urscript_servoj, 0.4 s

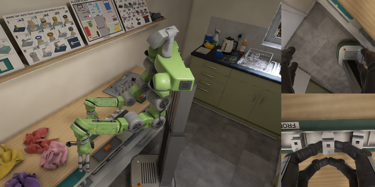R joints -21 21 14 71 131 133 101, 541 -22 922, 0 0 -100, 64 77 0, 15, tips 18 -15 146, 18 17 146, -18 5 141, -18 -5 141. L joints 29 2 95 21 73 -162 133, 480 422 1146, 0 0 -100, 0 -100 0, 126, tips 18 74 147, 18 -74 147, -18 -74 147, -18 74 147. Torso joints 816. Base. Camera 254 1040 2068, -6 -80 -60, -100 4 5
servoj([-0.3643, 0.3679, 0.2438, 1.2307, 2.2785, 2.3294, 1.7657]) # right
rq_move(224) # right
set_thumb([0.018, -0.015, 0.146]) # right
set_index([0.018, 0.017, 0.146]) # right
set_middle([-0.018, 0.005, 0.141]) # right
set_ring([-0.018, -0.005, 0.141]) # right
servoj([0.5128, 0.0373, 1.6505, 0.3665, 1.2676, -2.8318, 2.3257]) # left
rq_move(0) # left
set_thumb([0.018, 0.074, 0.147]) # left
set_index([0.018, -0.074, 0.147]) # left
set_middle([-0.018, -0.074, 0.147]) # left
set_ring([-0.018, 0.074, 0.147]) # left
set_torso([0.816])
set_base([0.000, 0.000, 0.0000])

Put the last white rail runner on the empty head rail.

servoj([-0.3542, 0.3641, 0.2346, 1.2383, 2.3090, 2.3112, 1.7813]) # right
rq_move(254) # right
set_thumb([0.018, 0.013, 0.130]) # right
set_index([0.018, -0.024, 0.121]) # right
set_middle([-0.018, -0.022, 0.124]) # right
set_ring([-0.018, 0.022, 0.123]) # right
set_base([0.000, 0.000, -0.0001])
